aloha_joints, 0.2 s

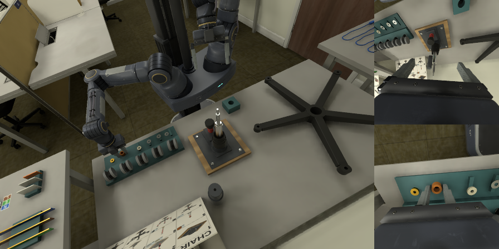R joints 128 77 99 107 -94 88 -8, 153 -580 705, 0 0 -100, 20 98 0, 32. L joints -69 7 -3 116 -31 50 46, 281 -70 1014, 44 -29 -85, 55 83 0, 110. Torso joints 405. Base. Camera 737 -421 1426, -56 22 -80, 57 80 -18
[-1.197, 0.128, -0.051, 2.029, -0.541, 0.880, 0.809, 1.00, 2.227, 1.336, 1.729, 1.859, -1.632, 1.531, -0.142, 0.29, 0.405, 0.000, 0.000, 0.000]

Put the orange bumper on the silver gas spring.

[-1.197, 0.128, -0.051, 2.029, -0.541, 0.880, 0.809, 1.00, 2.228, 1.336, 1.729, 1.859, -1.631, 1.531, -0.143, 0.29, 0.405, 0.000, 0.000, 0.000]
